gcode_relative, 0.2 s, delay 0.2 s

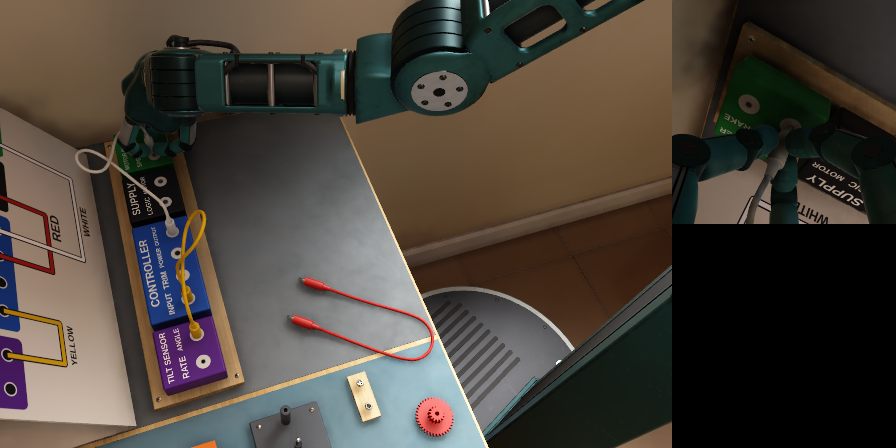R 540 335 67, 24 18 -95, -87 47 -14, 7, tips 0 -13 151, 9 5 149, -10 6 151. Base. Camera -5 544 757, 35 -39 -85, -68 -73 6

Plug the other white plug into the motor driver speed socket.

G91 G1 X0.2 Y0.2 Z-6.3 A0.0 B0.0 C0.0 S2.3
M100 (thumb) 0.0 4.3 -3.1
M100 (index) -4.3 -3.2 -4.2
M100 (middle) 5.2 -2.1 -5.2
